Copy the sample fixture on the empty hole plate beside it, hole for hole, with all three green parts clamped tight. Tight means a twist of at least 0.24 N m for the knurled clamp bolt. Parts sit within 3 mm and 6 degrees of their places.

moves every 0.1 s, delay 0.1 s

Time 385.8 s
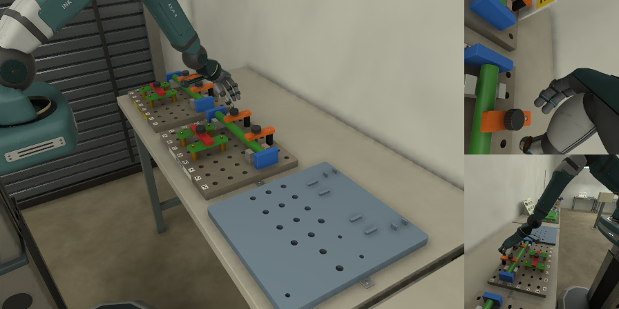C533 R494637544543590489525500597047t514516624i523577625m506577625e432514485

R499522501
R499511500
R499504499
hold
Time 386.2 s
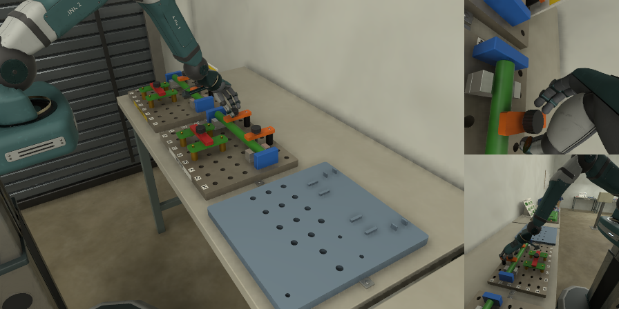C533 R494644544544589489524500597047t514516624i523577625m506577625e435520488

R500500500
hold
Rt501501500i500499500m500499500
Rt501505500i500495500m500495500
hold
Rt500504500i500495500m500495500
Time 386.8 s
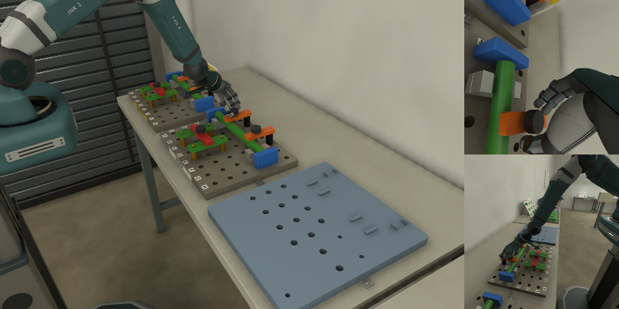C533 R494644544544589489524500597039t515519624i523573625m506573625e435520488

Rt500503500i500495500m500495500
Rt500503500i500495500m500495500
Rt500503500i500495500m500495500
Rt500503500i500495500m500495500
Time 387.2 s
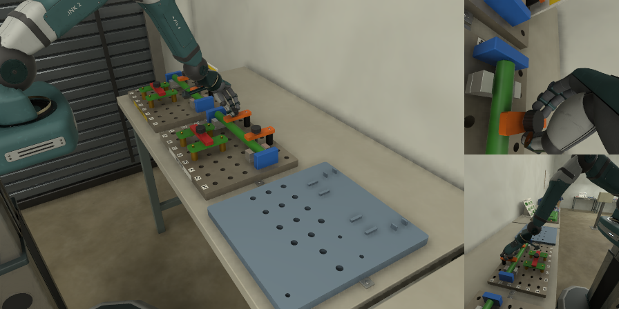C533 R494644544544589489524500597031t515522624i523568625m506568625e435520488

Rt500504500i501500500m500495500
Ri500501500m500501500
Rt500508498i499494498m500496498
Rt502522493i498487496m500489495
Rt503533487i498481494m499482492
R501499500501503503500t504535486i498481494m499482492
R501499500503508507500i497480494m499482492
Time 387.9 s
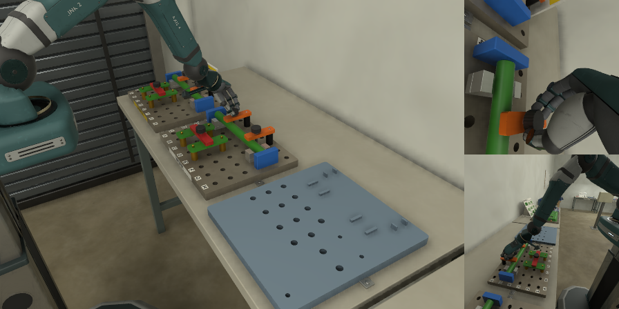C533 R494644544543589489524500597024t515526624i524566625m506565625e435520488

R502499499504511510500
R503499499504513511500t505536485m499482492
R503499499505514511500i497482493
R503499498506515511500
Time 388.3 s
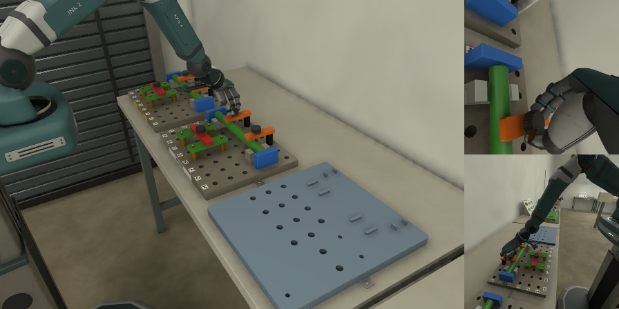C533 R494644544530595488538500593023t512526624i524564625m506564625e435520487

R504499498506516511500t510536484
R503499497506516510500
R503499497506515509500
R504499497507516509500t514535485
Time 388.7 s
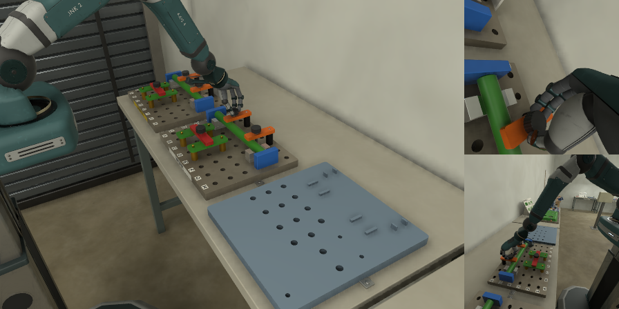C533 R494644544513599492557499582022t508527623i525563625m506564624e436521487

R503499496508516509500
R503499496508516508500t516535485
R502499496508516508500
R502499496509517508500t519535485i496483493
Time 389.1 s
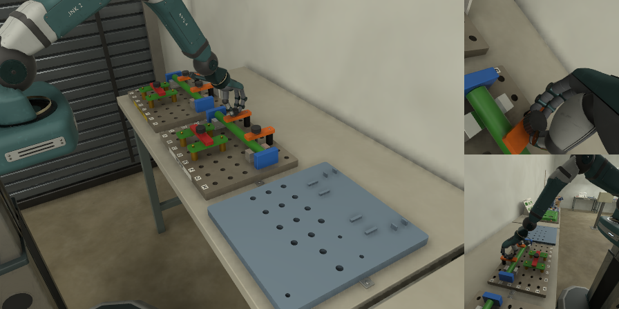C533 R494644544501600501573499568021t506528623i525563625m506564624e437521486

R502500496510517507500
R501500496510516506500
R501500496510516506500t521535485i496481493m499481492
R501500496511516505500
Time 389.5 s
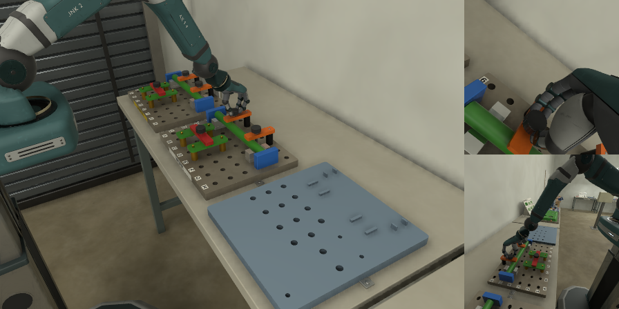C533 R494644544493599515587499550020t506529622i525564625m506565625e438521485

R501501496512516505500t523534485i496480492
R501501496513515504500
R500501497512514504500t524534485i495478491
R500501499510511503500
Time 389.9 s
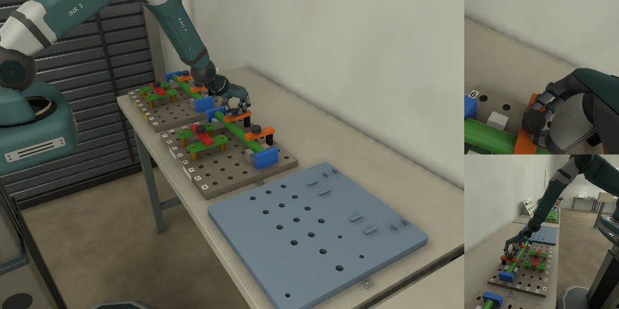C533 R494644543491594533595499530019t507530622i526565626m505563625e439521484

R500501499507508502500
R500501500504504501500
hold
hold
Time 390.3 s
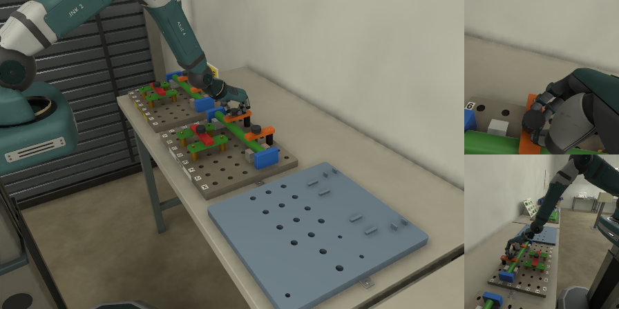C533 R494644542492590542598500519019t507530622i525566626m504563625e439521484

Rt517523492i496483494m501488495
R500500501t506507499i499495499m500496499
Rt500499500i500501500m500501500
Rt500497500i500503500m499503500
Rt502495500i500505499m500505499
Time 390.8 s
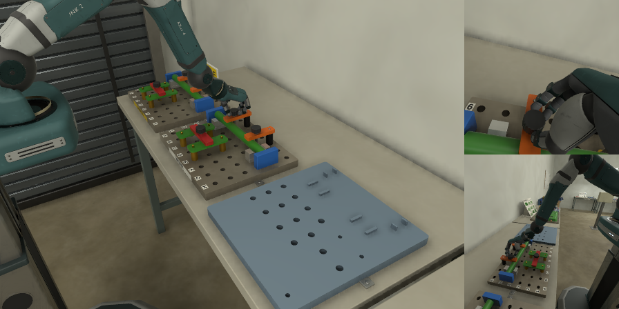C533 R494644543492590543598500519022t505529622i525568626m504565625e439521484

Rt506486501i500512499m501513500
Rt509486502i499509499m501514500
R501500499t507492502i499505500m502508501
Rt503499501i499500500m501501500
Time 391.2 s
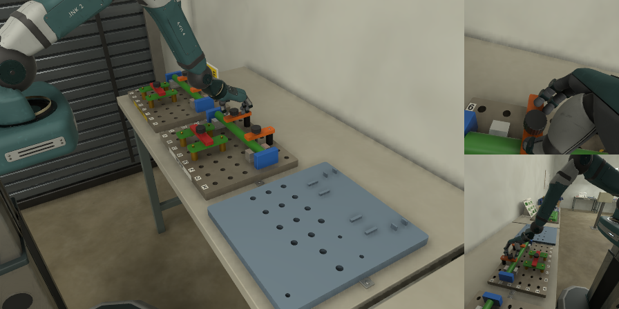C533 R494644543492590543598500519048t513516624i524578625m505578625e439521484

Rt501502500m501498500
Rt501501500
hold
R499500501
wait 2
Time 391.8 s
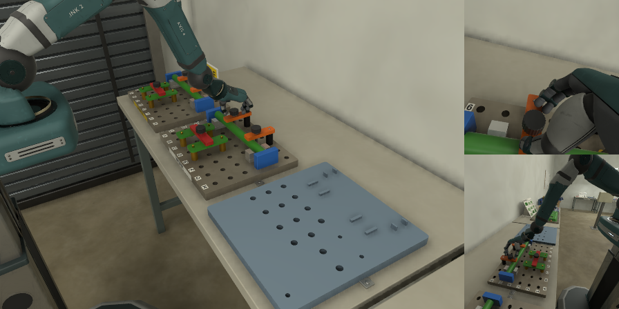C533 R494644543492590543598500519047t515516624i524578625m506577625e439521484

R500487499t500493500i500507500m500508500
R499475499t500488500i500512500m500512500
R497471498498498499500
R495475496496495498500
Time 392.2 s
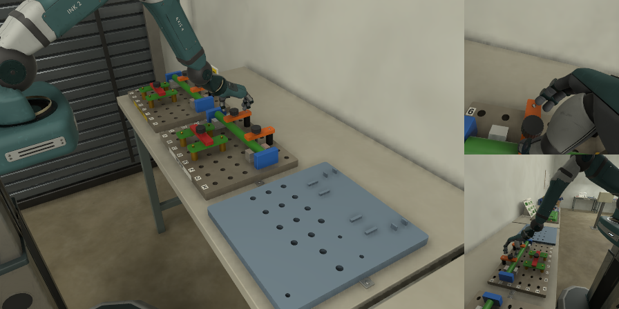C533 R494639543492590543598500519059t515510624i524584626m506584625e437517483

R493479494493493497500
R490482492492491497500
R487482490490489496500
R486481489490487495500
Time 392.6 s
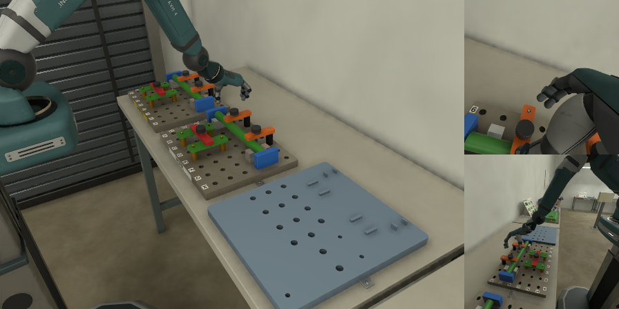C533 R491629539492594533595497530070t515504624i524589625m506589625e432506478

R486480489489487495500
R485480488489486495500
R485480489489486495500
R485480489490487496500
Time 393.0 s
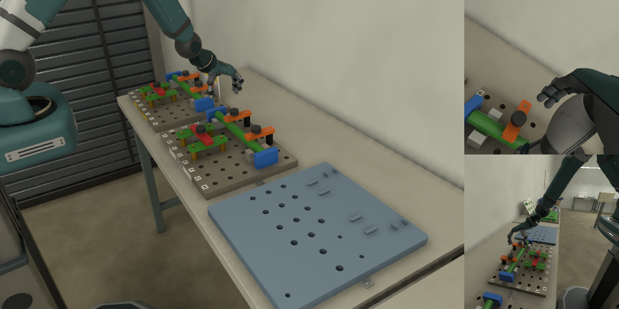C533 R485622534494598519589496546070t515504624i524589625m506589625e427500475

R487481489490487496500
R488483490491488496500
R490487492493490497500
R492491495495493499500
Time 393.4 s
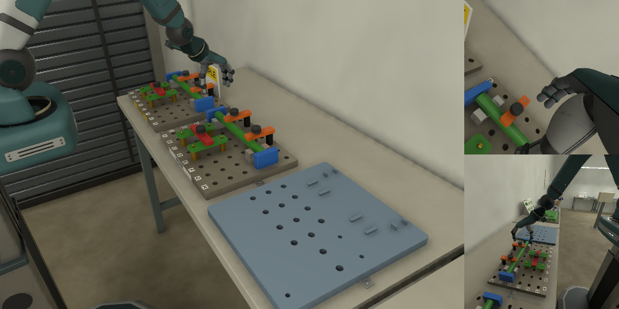C533 R480614529499600505578498563070t515504624i524589625m506589625e421492470

R496495498
R499498499499499500500
R500500500
hold
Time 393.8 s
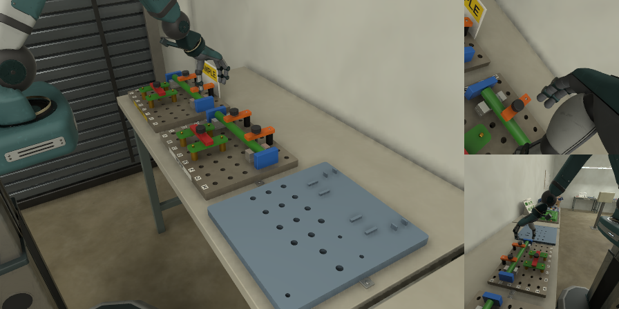C533 R478612527500600500574500567070t515504624i524589625m506589625e419490468

hold
hold
hold
hold
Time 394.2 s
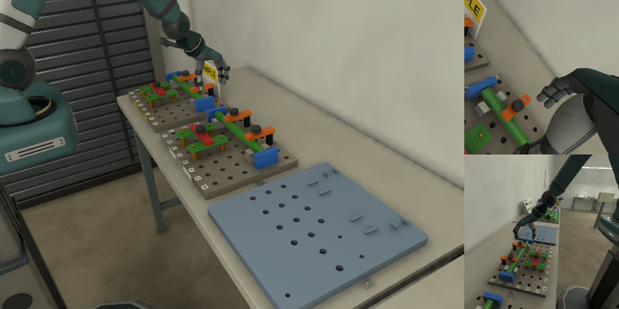C533 R478612527500600500574500568070t515504624i524589625m506589625e419490468

hold
hold
hold
hold
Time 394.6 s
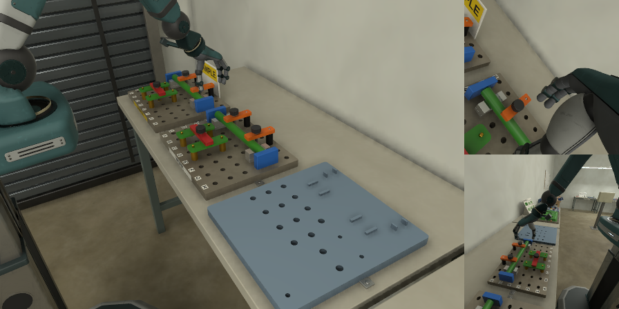C533 R478612527500600500574500568070t515504624i524589625m506589625e419490468

done
